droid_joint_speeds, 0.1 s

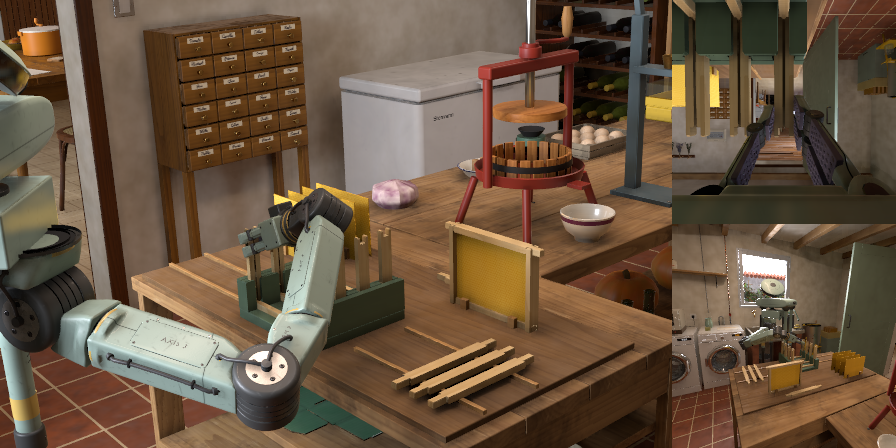R joints 20 73 -69 110 -53 68 134, 478 399 987, -61 67 -42, -74 -67 0, 23. Torso joints 615. Base. Camera 783 -1308 1583, -8 95 -31, 100 7 -5

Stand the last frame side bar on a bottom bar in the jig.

[0.00, 0.00, 0.00, 0.00, 0.00, 0.00, 0.00, 0.69, 0.000, 0.000, 0.000, 0.00]
